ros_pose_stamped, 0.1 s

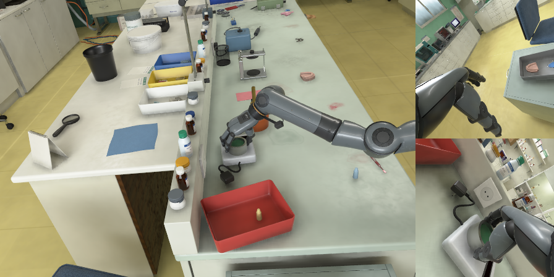R 416 -863 57, -5 -30 -95, 88 -46 10, 59, tips 17 11 124, 27 89 127, 6 84 125, -14 43 57. L 607 -14 259, 0 0 -100, -100 0 0, 96, tips 17 13 122, 29 -106 123, 6 -107 125, -18 -107 121. Camera 1103 -117 792, -50 -66 -56, -73 67 -14
right_pose: {position: {x: 0.4157, y: -0.8628, z: 0.0572}, orientation: {x: 0.848, y: 0.507, z: -0.098, w: 0.117}}
right_gripper: {position: 0.0588}
right_thumb: {thumb_x: 0.0167, thumb_y: 0.0110, thumb_z: 0.1237}
right_index: {index_x: 0.0274, index_y: 0.0891, index_z: 0.1269}
right_middle: {middle_x: 0.0056, middle_y: 0.0837, middle_z: 0.1252}
right_ring: {ring_x: -0.0135, ring_y: 0.0425, ring_z: 0.0567}
left_pose: {position: {x: 0.6067, y: -0.0142, z: 0.2595}, orientation: {x: 0.707, y: -0.707, z: 0.000, w: 0.000}}
left_gripper: {position: 0.0960}
left_thumb: {thumb_x: 0.0168, thumb_y: 0.0126, thumb_z: 0.1220}
left_index: {index_x: 0.0291, index_y: -0.1060, index_z: 0.1235}
left_middle: {middle_x: 0.0056, middle_y: -0.1069, middle_z: 0.1246}
left_ring: {ring_x: -0.0180, ring_y: -0.1070, ring_z: 0.1210}

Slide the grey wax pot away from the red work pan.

right_pose: {position: {x: 0.4170, y: -0.8646, z: 0.0599}, orientation: {x: 0.844, y: 0.514, z: -0.095, w: 0.123}}
right_gripper: {position: 0.0438}
right_thumb: {thumb_x: 0.0172, thumb_y: 0.0403, thumb_z: 0.1186}
right_index: {index_x: 0.0283, index_y: 0.0843, index_z: 0.1273}
right_middle: {middle_x: 0.0056, middle_y: 0.0620, middle_z: 0.1197}
right_ring: {ring_x: -0.0134, ring_y: 0.0426, ring_z: 0.0566}
left_pose: {position: {x: 0.6064, y: -0.0135, z: 0.2596}, orientation: {x: 0.707, y: -0.707, z: 0.000, w: 0.000}}
